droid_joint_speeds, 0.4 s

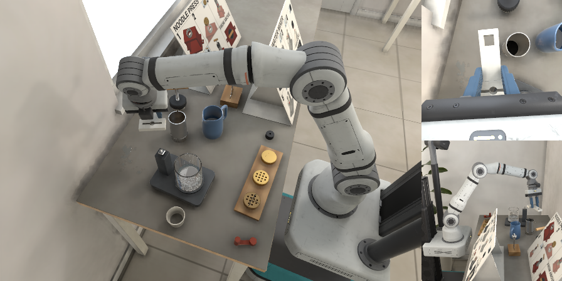R joints -15 27 76 -19 73 -96, 659 84 182, 14 -29 -95, -90 -44 0, 31. Torso joints 317. Base. Camera 312 505 794, 21 -54 -82, -93 -37 1

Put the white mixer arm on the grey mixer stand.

[-0.09, -0.25, 0.38, 0.05, -0.30, -0.52, 1.00, 0.000, 0.000, 0.000, 0.000]
